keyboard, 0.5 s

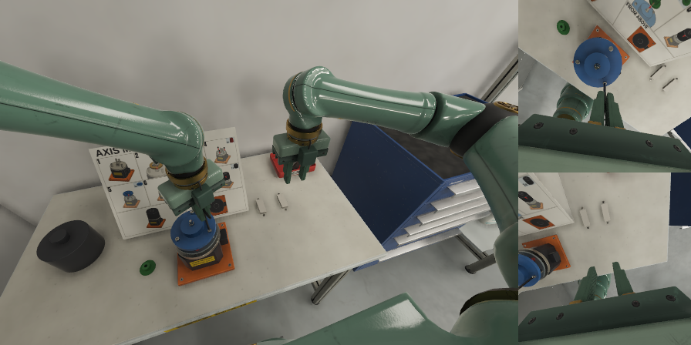R 88 365 340, 0 100 0, 96 0 28, 30. L -126 391 250, 0 100 0, 73 0 68, 4. Base. Camera 628, 0 72 70, 100 0 0

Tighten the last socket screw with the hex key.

L> d1 f6 e1 x4
